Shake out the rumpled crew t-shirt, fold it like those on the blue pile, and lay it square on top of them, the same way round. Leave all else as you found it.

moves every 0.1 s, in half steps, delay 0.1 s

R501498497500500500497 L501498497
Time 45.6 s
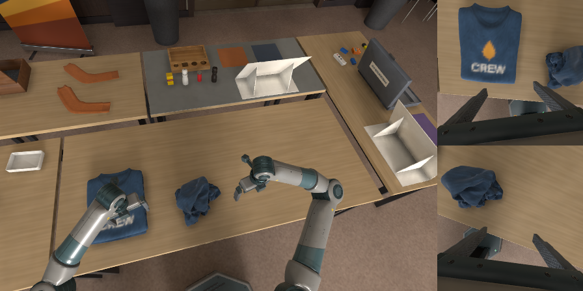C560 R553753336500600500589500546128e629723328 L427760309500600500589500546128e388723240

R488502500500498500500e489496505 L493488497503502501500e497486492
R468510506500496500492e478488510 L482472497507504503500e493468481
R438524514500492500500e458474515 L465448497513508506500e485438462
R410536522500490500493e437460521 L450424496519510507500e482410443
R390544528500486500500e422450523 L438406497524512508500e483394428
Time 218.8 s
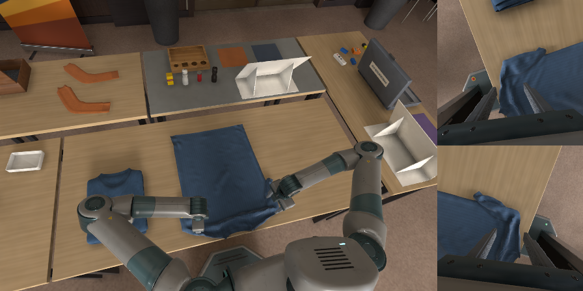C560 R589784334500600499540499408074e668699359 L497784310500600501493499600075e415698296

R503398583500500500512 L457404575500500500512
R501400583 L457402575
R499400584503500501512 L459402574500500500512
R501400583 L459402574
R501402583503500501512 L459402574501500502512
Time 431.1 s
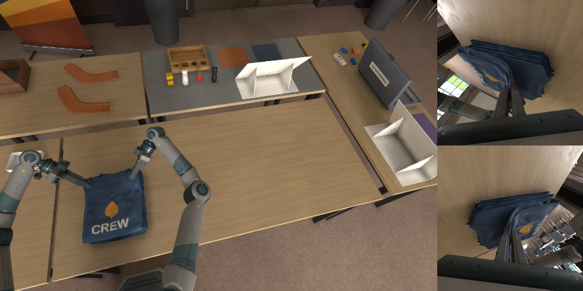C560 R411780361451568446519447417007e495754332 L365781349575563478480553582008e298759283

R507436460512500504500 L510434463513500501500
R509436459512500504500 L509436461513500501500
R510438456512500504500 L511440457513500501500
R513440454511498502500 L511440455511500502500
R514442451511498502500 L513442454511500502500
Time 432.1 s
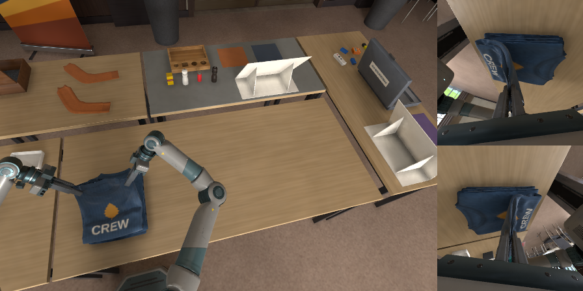C560 R415757345447574458521463409007e512747329 L369758333572569490477537590008e285752274

R514442451511498502500 L513446449511502502500e480474484
R512442452511498502500 L514448448511500502500e480472484
R512444452512500504500 L513446449513500501500
R513448449512500504500 L513448449513500501500
R514450448512500504500 L514450448513500501500
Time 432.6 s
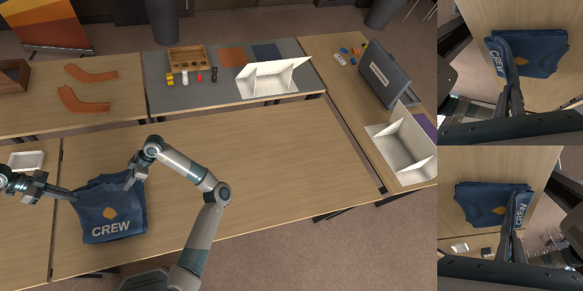C560 R417747335446576464522471407007e518742328 L372748323571571495477529593008e281747270

R514448448512500504500 L514450448512500504500
R513450446512500504500 L516454447512502504500
R513452446512498504500 L515454445514502503500
R514454444511498502500 L516454443514500503500
R514456441513498501500 L516454443514500503500
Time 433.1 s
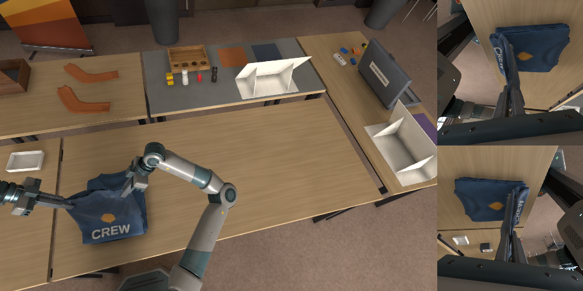C560 R420737325444578471522480405007e523737326 L374738313569572502477520595008e278742267

R516458440514500503500 L517454442514500503500
R517458442514500503500 L517454442514502503500
R517458442515500505500 L517456442514500503500
R516460440514500503500 L516458440514500503500
R514464436512500504500 L515462438513500501500
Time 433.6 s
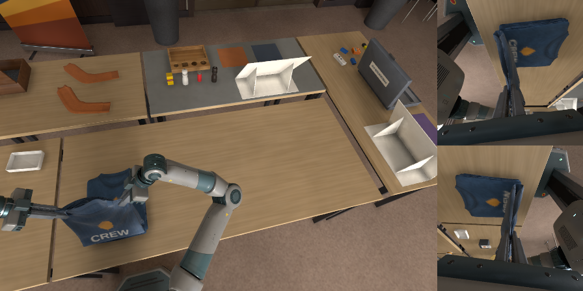C560 R423729314443579478522490403007e527731324 L378730302567574509476511596008e276735265

R515470434511498502500 L515468434511502502500
R515478431509498504500 L515476431511502502500
R515484431509498504500 L515484431509502504500
R516492428509500504500 L514492429508500502500
R517500430508500502500 L515502431508500502500
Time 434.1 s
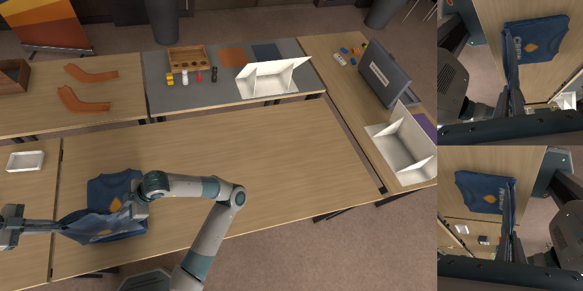C560 R426724301441579484523498403007e530725322 L381725290566574514476503597008e274729262

R516508440 L513510442
R511514455 L511514455
R506514472 L506512472
hold
hold
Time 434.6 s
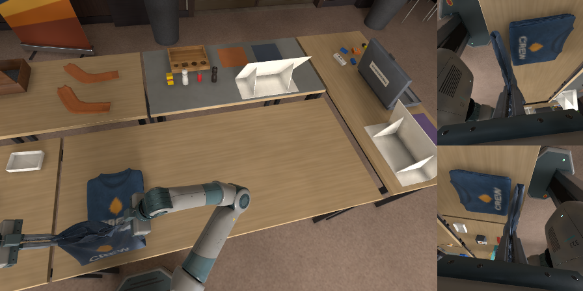C560 R428726292440579487523501403007e533723320 L383727280565574517476499597008e272727259

hold
hold
hold
L501498497
hold
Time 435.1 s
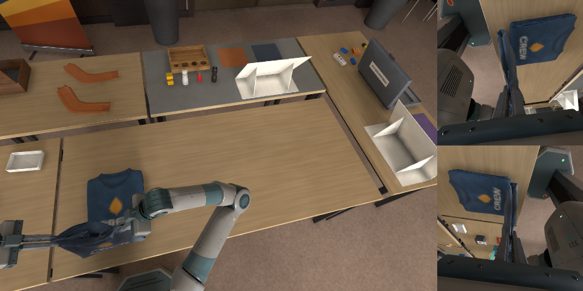C560 R428726292440579486523500403007e533724320 L383727280565574516476500597008e272728258

hold
hold
hold
hold
hold
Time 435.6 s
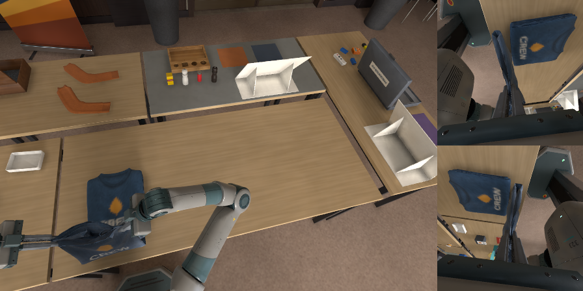C560 R428726292440579486523500403007e533724320 L383727280565574516476500597008e272728258

hold
hold
hold
hold
hold
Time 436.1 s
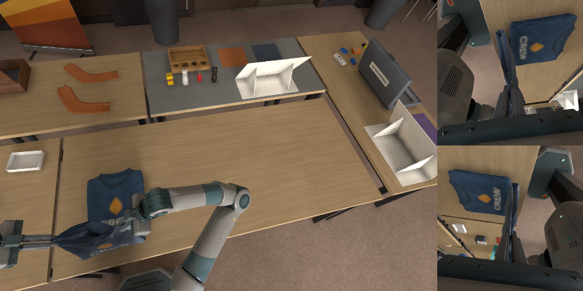C560 R428726292440579486523500403007e533724320 L383727280565574516476500597008e272728258

hold
hold
hold
hold
hold
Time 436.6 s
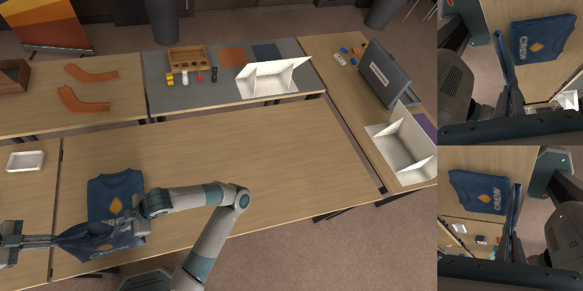C560 R428726292440579486523500403007e533724320 L383727280565574516476500597008e272728258

hold
hold
hold
hold
hold
hold
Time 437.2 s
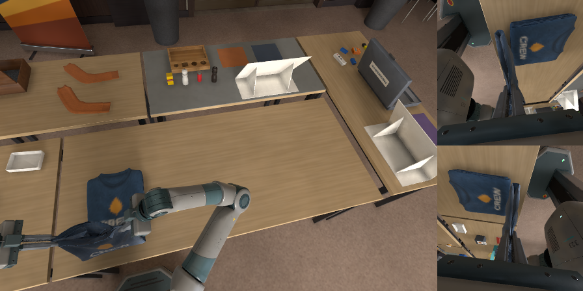C560 R428726292440579486523500403007e533724320 L383727280565574516476500597008e272728258

hold
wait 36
R503502498 L500502496
R506504498 L498504497
R511510498 L495510496
R515512498e521514489 L495512496
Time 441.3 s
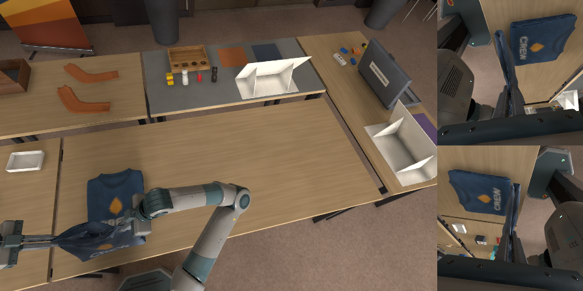C560 R429727292440579486523500403007e534724319 L383727280565574516476500597008e271728258

R514516496500498500500e521516489 L495516496
R511518498e518518491 L497518495
R506522498e515518493 L497522495e491518487
R504522500 L498522497e492514488
R502518499 L499518498
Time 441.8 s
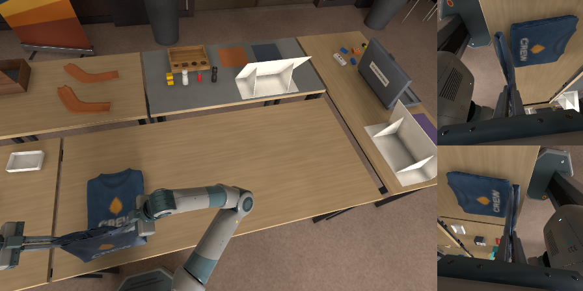C560 R431730292440579486523500403007e537727317 L382731279565574516476500597008e270731256

R502512499 L501514497
R502508499 L501508497
hold
hold
hold
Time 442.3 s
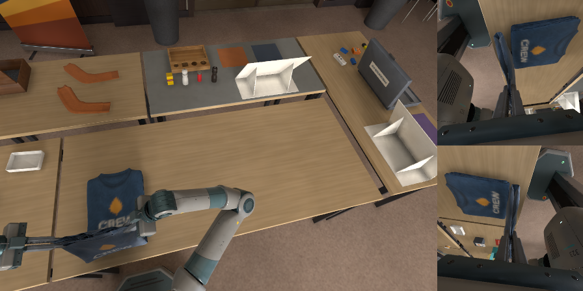C560 R431733292441579486524500403007e539728317 L382734279565574516476500597008e269732255

hold
R501498497
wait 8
R500504500 L498504501
R498512504 L499510506
R494520513 L497518514
R491524523 L495520522
R489520531497502499500 L493516530497500499500
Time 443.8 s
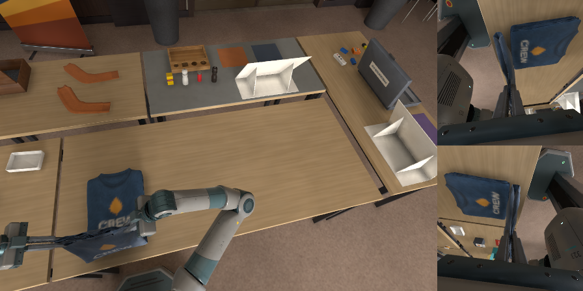C560 R431735293441579486524500403007e539730317 L382735280565574516476500597008e269734255

R489512535493502500500 L492512536493500500500
R489506538492500498500 L491506539490500499500
R491504541492500498500 L491504539492500498500
R489502543492500498500 L490500540492500498500
R489500543492500498500 L488500541492500498500
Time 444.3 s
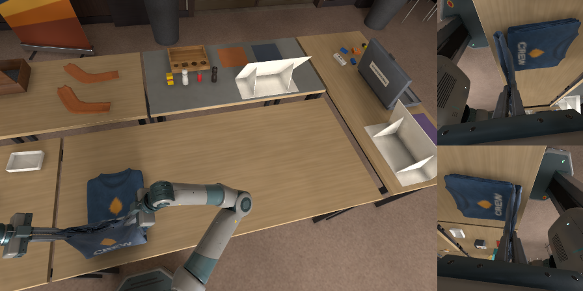C560 R429738300441579482523495403007e537734318 L380738288566574513476504597008e270737257

R489500543492500498500 L489500543492500498500
R491502541492500498500 L489502543492500498500
R489504543492502498500 L489502543492500498500
R488506541492502498500 L489504543492500498500
R486508542491500496500 L489506543492500498500
